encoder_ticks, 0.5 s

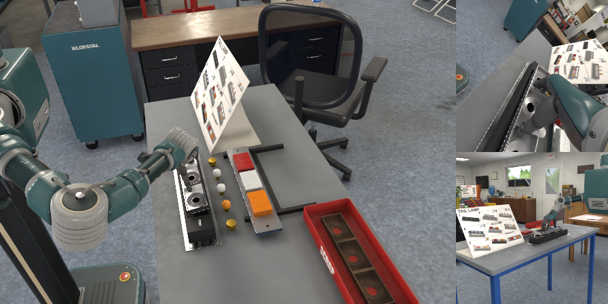R joints 75 46 -91 104 101 -49 -49, 476 -33 79, 10 3 -100, -10 99 2, 96, tips 14 -13 123, 20 102 125, 4 101 125, -13 101 121, -28 98 106. Torso joints 733. Base. Camera 548 -892 828, 5 78 -62, 99 -11 -5
2902,2575,1011,3233,3194,1487,1485,96,14,-13,123,20,102,125,4,101,125,-13,101,121,-28,98,106,733,0,0,2048

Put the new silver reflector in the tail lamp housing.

2885,2582,1009,3232,3189,1497,1473,84,14,26,127,21,83,129,4,90,126,-12,94,122,-28,98,106,733,0,0,2048
